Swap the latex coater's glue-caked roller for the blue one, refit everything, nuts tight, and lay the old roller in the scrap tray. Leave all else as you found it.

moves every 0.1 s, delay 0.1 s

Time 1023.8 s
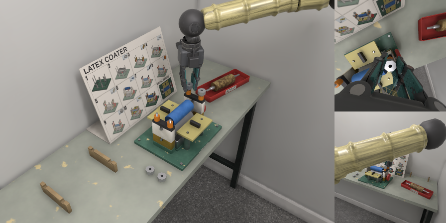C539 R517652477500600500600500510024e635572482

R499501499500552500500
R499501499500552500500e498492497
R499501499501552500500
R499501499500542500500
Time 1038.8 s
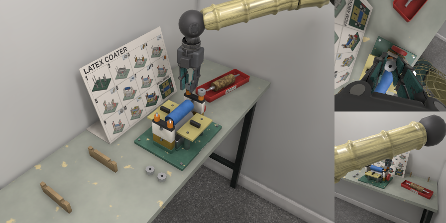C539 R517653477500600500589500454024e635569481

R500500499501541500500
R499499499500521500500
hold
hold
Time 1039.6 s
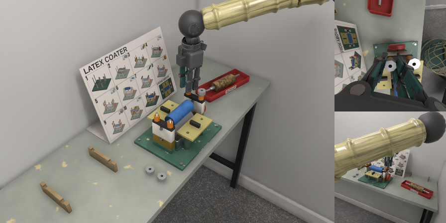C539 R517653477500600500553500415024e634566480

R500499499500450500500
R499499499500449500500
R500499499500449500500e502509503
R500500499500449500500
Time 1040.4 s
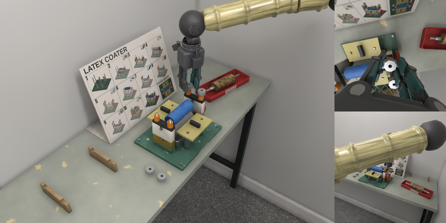C539 R517653477500600500586500550033e636573482

R500500499500449500500e500507502
R500500499500449500500
R500500499500450500500e500507502
R499499499500450500500
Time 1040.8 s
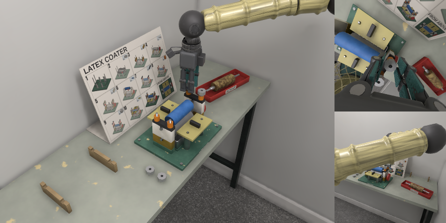C539 R517653477500600500527500596033e636576483

R500499500500449499500e500506502
R500499500500449499500
R500500499500449500500
R500500499500449500500e503507502
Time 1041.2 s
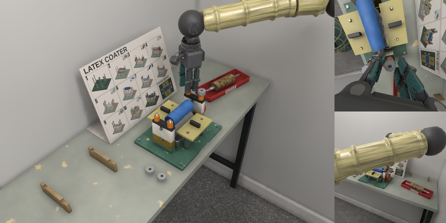C539 R517653477500600500453500588033e636579484

R500499499500449500500
R500500499500449500500
R500499499500449500500e501505501
R500499499500449500500
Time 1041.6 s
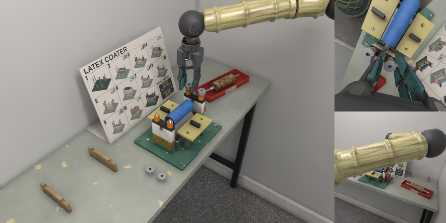C539 R517653477500600500405500531033e636581485

R500499500500449500500
R500500499500450500500e500504501
R500500499500449500500
R500499499500449500500
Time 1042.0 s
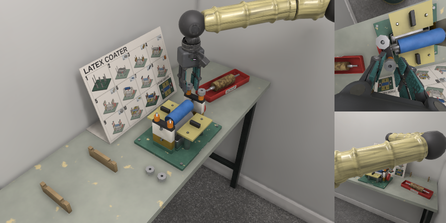C539 R517653477500600500406500466033e637583485

R500499499500449500500e499504501
R500500499500449499500
R500500500500459499500
R500499499500479500500
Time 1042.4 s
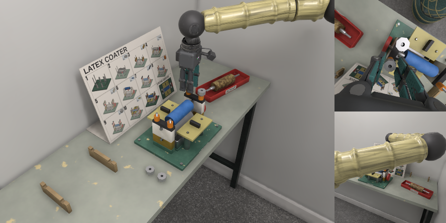C539 R517653477500600500456500410033e637584485

hold
hold
hold
R500500500500502500466
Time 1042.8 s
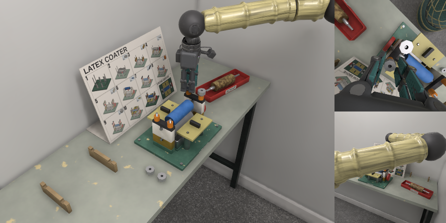C539 R517653477500600500474500404033e637584485

R500499500500506500500e501504501
R500499499500523500500
R500499499500541500500
R500499499500550500500
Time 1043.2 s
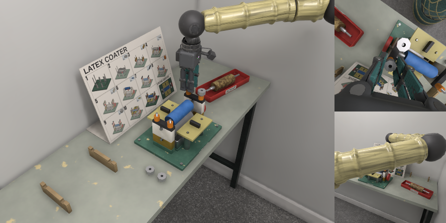C539 R517653477500600500451500413027e637585486

R500499499500551500500e499497499
R500499499500551500500
R500499499501551500500e501499500
R500499499501551500500
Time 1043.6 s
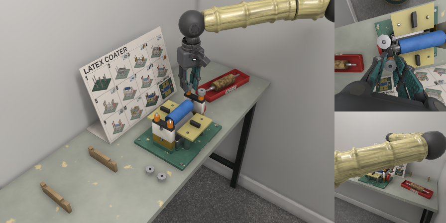C539 R517653477500600500404500471026e637583485

R500499499501551500500
R500499499501550500500
R500499499501551500500e499496499
R500499499501551500500
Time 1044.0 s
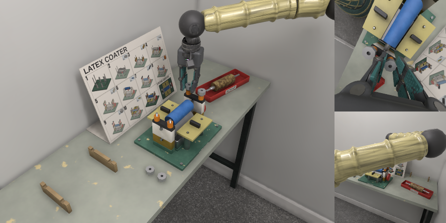C539 R517653477500600500411500545026e637581485

R500499499500551500500
R499499498500551500500e498494498
R499499499501551500500
R499499498501551500500e498496499
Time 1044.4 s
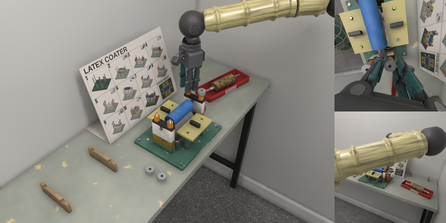C539 R517653477500600500467500594026e636579484

R499499498501551500500
R499499499500550500500
R499499499500551500500e499495498
R499499499501551500500
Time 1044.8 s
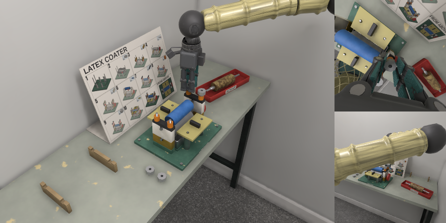C539 R517653477500600500541500591026e636576483

R499499499501551500500e498494498
R499499498501551500500
R499499499501551500500e498493498
R499499499500551500500
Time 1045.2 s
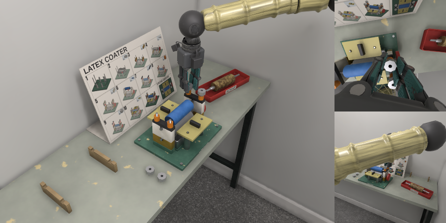C539 R517653477500600500593500537026e636574483

R499499499500551500500e498494498
R499499499501551500500
R499499499501551500500e498491497
R499499499500551500500
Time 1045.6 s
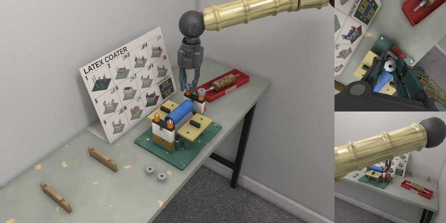C539 R517653477500600500593500463026e635571482

R500499499500541500500
R500499499500521500500e500498499
R500499499500506500500
hold
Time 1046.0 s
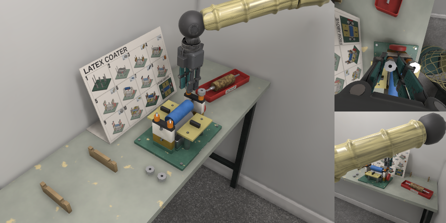C539 R517653477500600500566500425026e634568481

hold
R500499499500499500515
R500499499500494500507
R500499499500476500500
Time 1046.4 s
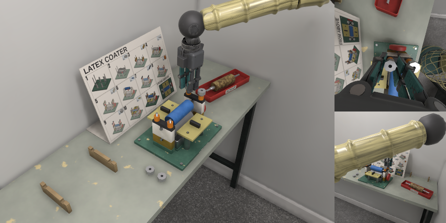C539 R517653477500600500566500425034e634568481

R500499499500458500500e502508503
R500500499500450500500
R500500500500449500500e502509503
R500499500500449500500
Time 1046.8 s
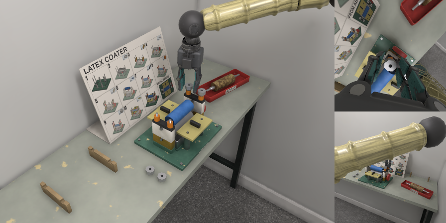C539 R517653477500600500597500477041e635571481

R500499499500448500500e501509503
R500500499500448500500
R500501499500449499500e500508503
R500499499500449500500
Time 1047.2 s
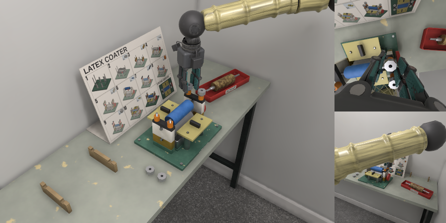C539 R517653477500600500586500552033e636574483

R500500499500448500500
R500499499500448500500e500505501
R499499499500449500500
R499500500500449500500e501507502
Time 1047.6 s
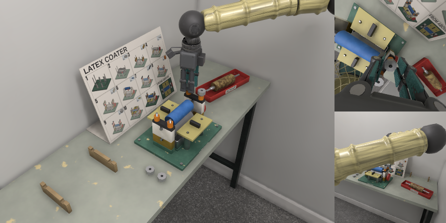C539 R517653477500600500525500597033e636576483

R500500500500448500500
R501500499500448499500e501507502
R500498499500449500500
R500500499500449500500
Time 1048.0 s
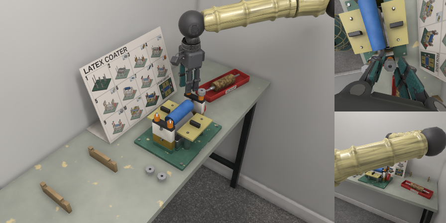C539 R517653477500600500450500587033e636579484

R500500499500448500500e502506502
R500499499500448500500
R500499500500449500500
R500499499500449500500e500504501
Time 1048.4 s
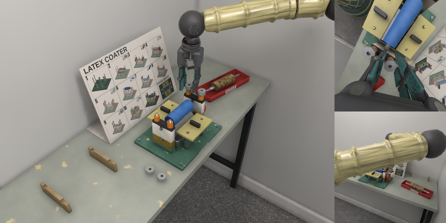C539 R517653477500600500404500527033e637581485

R500500499500448500500
R500500499500448500500
R500499499500450500500e500505501
R500499499500466500500
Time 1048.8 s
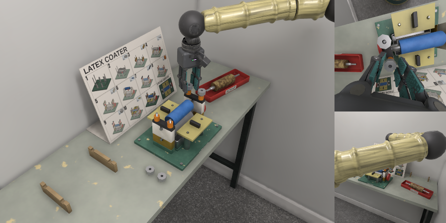C539 R517653477500600500412500452033e637582485

R500500499500487500500
hold
R500499499500500500500
hold
R500500499500500500466
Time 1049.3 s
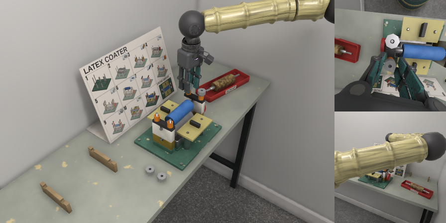C539 R517653477500600500424500435033e637584485

R500500499500501500500
R500500499500504500500
R499499499500520500500
R499500499500539500500
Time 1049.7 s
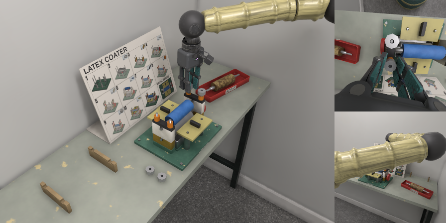C539 R518653477500600500423500437027e637584485

R499500499500549500500e498497499
R499500499500551500500
R499500499500552500500e499499500
R499500499501552500500
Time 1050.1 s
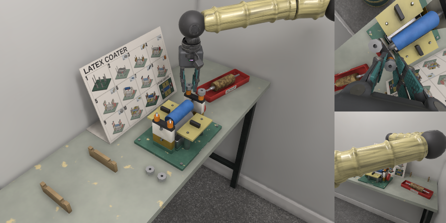C539 R517653477500600500400500497026e637582485

R499500499501552500500
R499499499500552500500
R499499499500552500500e500497499
R499499499500551500500
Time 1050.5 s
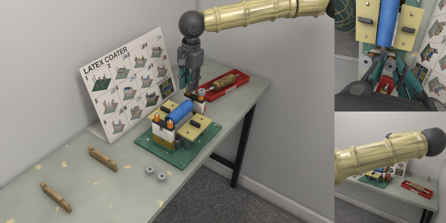C539 R517653477500600500427500568026e636580484

R499499499501551500500
R500499499501552500500e500496499
R500499499501552500500
R500499499501552500500
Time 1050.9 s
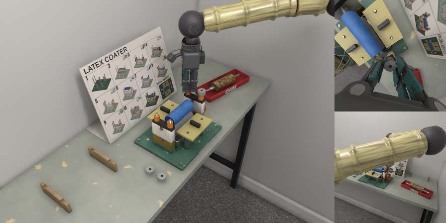C539 R517653477500600500495500600026e636578484

R500499499501552500500e499494498
R500499499501551500500
R500499499501551500500e499494498
R500499499501552500500
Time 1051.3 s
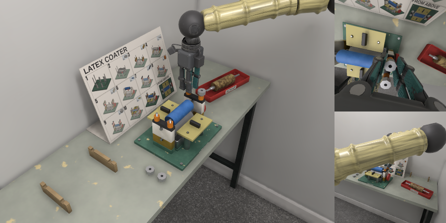C539 R517653477500600499573501568026e636576483

R500499499501552500500e498493498
R500499499501551500500
R500499499501551500500e497492497
R500499499501552499500
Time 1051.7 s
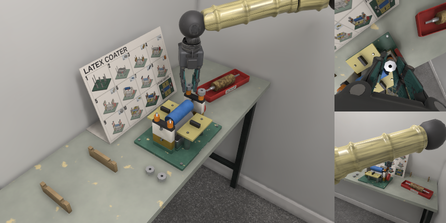C539 R517653477500600499600500507026e636573482

R500499499501552499500e497492497
R500499499501552499500
R500499499500539500500
R500499499500519500500
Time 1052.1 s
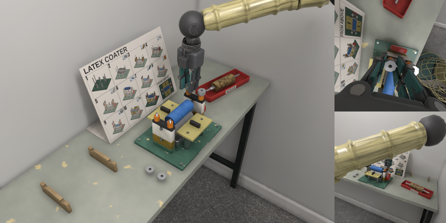C539 R517653477500600500572500431026e635569481

hold
hold
R499499499501501500515
R499499499501501500507
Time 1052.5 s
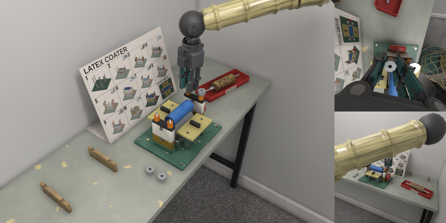C539 R518653477500600499566500425026e635568480

hold
R500499499500500500500
R500500499500495500500e501504502
R500500499500476500500e502508503
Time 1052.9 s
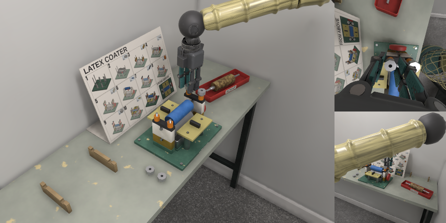C539 R517653477500600500565500424033e634568480

R500500499500457500500
R500500499500449500500e502509503
R500499499500448500500
R500500500500448499500e501509503
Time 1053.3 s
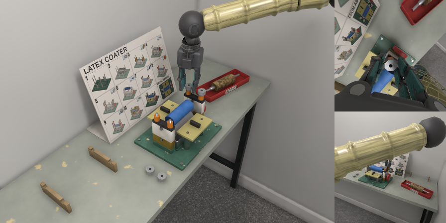C539 R517653476500600500597500477034e635571482

R500499500500448500500
R500500499500448500500
R500499499500453500500e501506502
R500499499500471500500
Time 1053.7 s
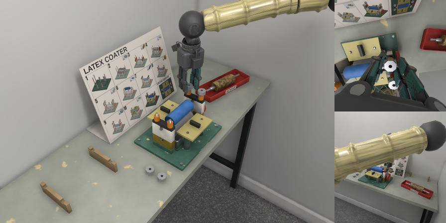C539 R517653477500600500590500544033e636574483

hold
hold
hold
R500500499500500500466
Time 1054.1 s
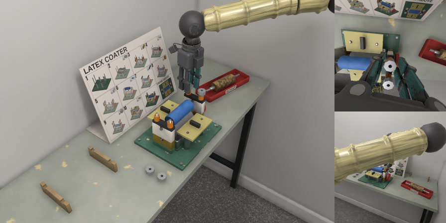C539 R517653477500600500576500565034e636575483

R500500499
hold
hold
R499499498500505500500
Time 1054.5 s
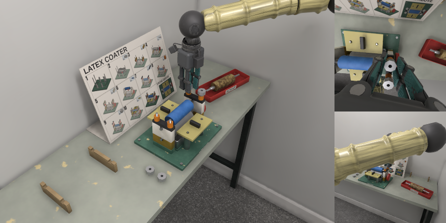C539 R517653477500600500576500565027e636575483

R499499498500524500500
R499499498500543500500e499496499
R499499498500552500500
R499498499500548500500
